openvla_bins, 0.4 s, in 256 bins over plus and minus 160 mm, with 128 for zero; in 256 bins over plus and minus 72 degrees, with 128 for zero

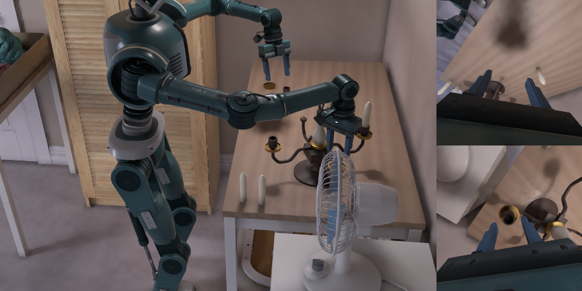R 359 13 1656, 3 84 54, -71 -37 61, 50. L 219 -260 2041, 15 93 33, 88 -27 38, 72. Base. Camera 1940, -3 -84 -54

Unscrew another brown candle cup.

129 129 128 128 131 130 116 128 128 128 128 128 128 167 128 128 128
